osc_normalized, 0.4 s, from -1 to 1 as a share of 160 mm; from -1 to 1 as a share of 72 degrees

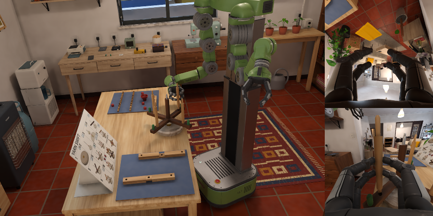R 380 -9 184, 26 97 1, 97 -26 0, 12, tips 18 -14 145, 18 14 146, -18 14 146, -18 -14 145. L 356 672 456, 54 47 -70, -66 76 0, 37, tips 19 27 146, 18 -26 146, -18 -26 146, -18 26 147. Base. Camera 1081 1455 1032, -32 -81 -50, -91 41 -7

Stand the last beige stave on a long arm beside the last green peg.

[0.003, -0.016, -0.093, 0.001, -0.006, -0.001, 1.00, 0.000, 0.000, 0.000, 0.000, 0.000, 0.000, 0.000, 0.000, 0.000, 0.000, 0.000, 0.000, 0.000, 0.000, 0.000, 0.000, 0.000, 0.000, 0.42, 0.000, 0.000, 0.000, 0.000, 0.000, 0.000, 0.000, 0.000, 0.000, 0.000, 0.000, 0.000, 0.000, 0.000, 0.000]
